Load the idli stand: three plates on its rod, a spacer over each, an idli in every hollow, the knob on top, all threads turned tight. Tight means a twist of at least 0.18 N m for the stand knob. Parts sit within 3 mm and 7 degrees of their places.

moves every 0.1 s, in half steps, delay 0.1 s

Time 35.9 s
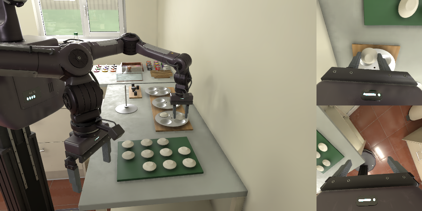C525 R456603367500600500460500408110e390518335 L528638515500600500400500495049e461549540

L501516544
L500524516
L496522500
L496512498
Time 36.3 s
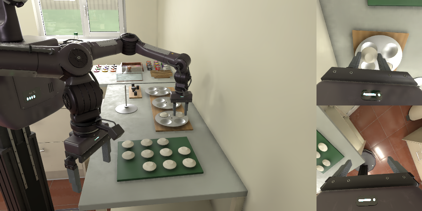C525 R455603367500600500460500408110e390518335 L529641525500600500400500494049e460550542

L498504498
L498500498
hold
hold
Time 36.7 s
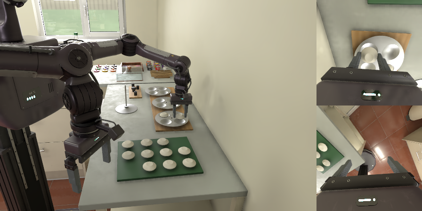C525 R455603367500600500460500408110e390518335 L529644525500600501400500494049e460550542

hold
L498502498
L498508498
L498516498
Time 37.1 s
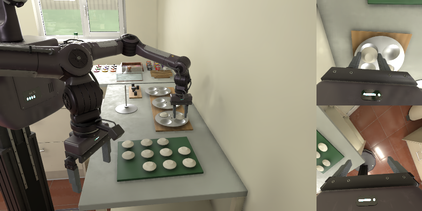C525 R455603367500600500460500408110e390518335 L529644525500600501400500494049e460550542

L498524496
L498520496
L496510498500500500514
L496502500
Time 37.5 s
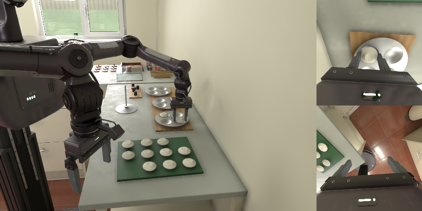C525 R456603367500600500460500408110e390518335 L529649525500600501400500494049e461552540

hold
hold
hold
hold
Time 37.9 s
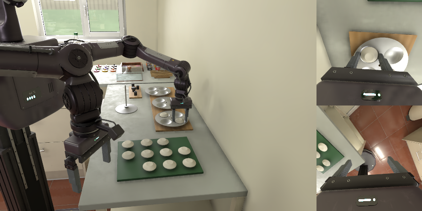C525 R455603367500600500460500408110e390518335 L529649525500600501400500494063e461552540

hold
L498494498
L496486498
L497466494
L496450486500502500500
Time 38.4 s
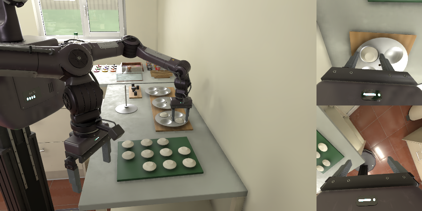C525 R456603367500600500460500408110e390518335 L529648525500600500400500494063e461552541

L497454456500506500500
L497468422500510500500
L500484397500512500500
L499496389500514500500e536492443
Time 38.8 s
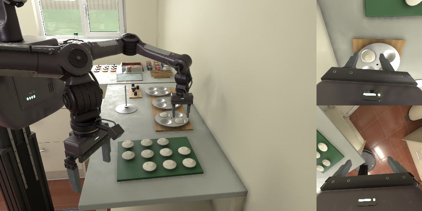C525 R455603367500600500460500408110e390518335 L529640516500600500400500498063e462549539

L499500387500514500500e535492440
L499498387500514500503e535496434
L497500390500514500500
L499500391500514500500
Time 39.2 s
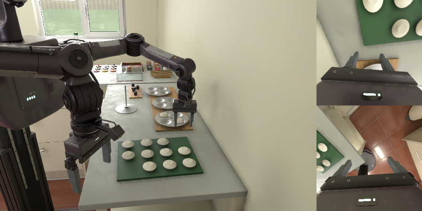C525 R456603367500600500460500408110e390518335 L530639491500600500400500509063e469548527

L499500389500514500500
L499502387500516500500
L499500387498516498500
L499500389498514498500
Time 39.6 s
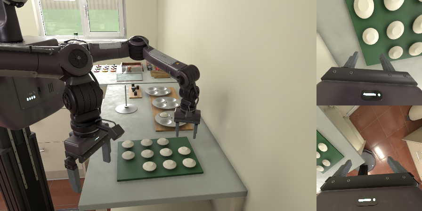C525 R456603367500600500460500408110e390518335 L530640467500600501402499520066e475549511

L500500393500514500500
L498504400500512500500e501508389
L498516428500508498500
L497526460500506498500
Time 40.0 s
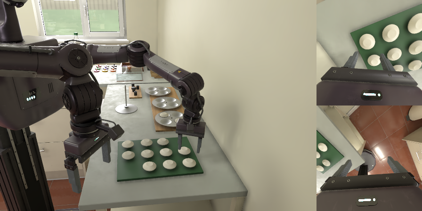C525 R455603366500600500460500408110e390518335 L531641443499600500405499530066e476550490

L496524486
L498514500
hold
hold
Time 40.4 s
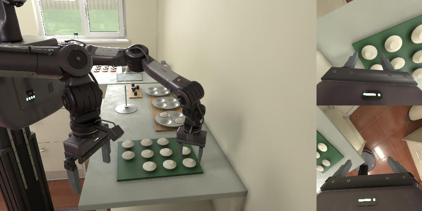C525 R455603366500600500460500408110e390518335 L531646437500600500405500532066e476553483

hold
hold
hold
hold
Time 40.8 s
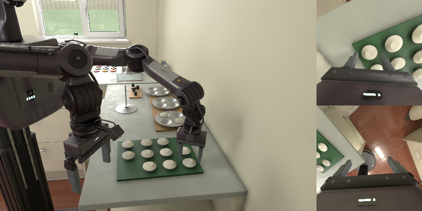C525 R455603366500600500460500408110e390518335 L531646437500600500405500532066e476553483

L496500504
L495500507
hold
hold
L496498500
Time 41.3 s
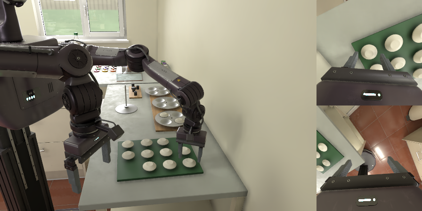C525 R455603366500600500460500408110e390518335 L531646438500600500405500532066e476553484

hold
L496502500
L496508500
L494518501
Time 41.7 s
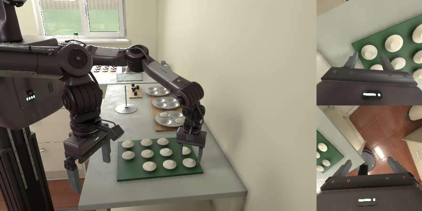C525 R455603366500600500460500408110e390518335 L531647438500600500405500532066e476554484

L494526501
L496522500
L496512502
L496504502
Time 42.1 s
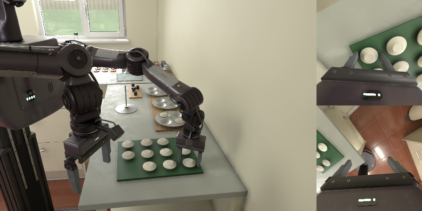C525 R455603366500600500460500408110e390518335 L530652437500600500405500532066e475556482

hold
hold
L496498502500500500483
hold
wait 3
